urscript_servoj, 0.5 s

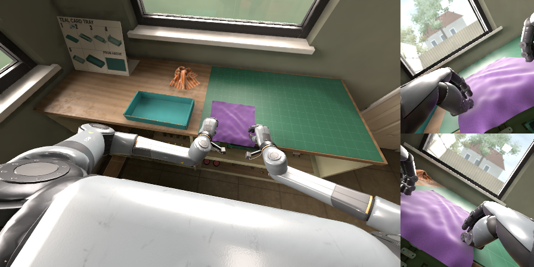R joints 14 68 -67 111 -48 -43 124, 498 -187 822, 47 16 -87, 88 1 48, 4, tips 18 39 123, 25 60 125, 6 59 125, -14 61 121. L joints 37 40 -90 105 -33 -69 116, 500 3 821, 47 -16 -87, -88 -1 -47, 4, tips 18 -39 122, 25 -59 124, 6 -60 124, -14 -60 121. Torso joints 680. Base. Head 10 60. Camera 114 12 1418, 49 9 -87, 17 -98 0
servoj([0.2397, 1.1866, -1.1724, 1.9407, -0.8368, -0.7448, 2.1715]) # right
rq_move(244) # right
set_thumb([0.018, 0.039, 0.123]) # right
set_index([0.025, 0.060, 0.125]) # right
set_middle([0.006, 0.059, 0.125]) # right
set_ring([-0.014, 0.061, 0.121]) # right
servoj([0.6456, 0.7058, -1.5650, 1.8322, -0.5702, -1.2070, 2.0315]) # left
rq_move(243) # left
set_thumb([0.018, -0.039, 0.122]) # left
set_index([0.025, -0.059, 0.124]) # left
set_middle([0.006, -0.060, 0.124]) # left
set_ring([-0.014, -0.060, 0.121]) # left
set_torso([0.680])
set_base([0.000, 0.000, 0.0000])
set_head([0.1747, 1.0481])

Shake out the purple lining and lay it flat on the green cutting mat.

servoj([0.2373, 1.1935, -1.1714, 1.9496, -0.8241, -0.7442, 2.1623]) # right
rq_move(174) # right
set_thumb([0.013, 0.012, 0.126]) # right
set_index([0.024, 0.060, 0.125]) # right
set_middle([0.006, 0.060, 0.124]) # right
set_ring([-0.013, 0.060, 0.121]) # right
servoj([0.6457, 0.7105, -1.5621, 1.8448, -0.5564, -1.2105, 2.0178]) # left
rq_move(177) # left
set_thumb([0.014, -0.014, 0.125]) # left
set_index([0.025, -0.059, 0.125]) # left
set_middle([0.006, -0.060, 0.125]) # left
set_torso([0.679])
set_base([0.000, 0.000, -0.0004])
set_head([0.1722, 1.0464])
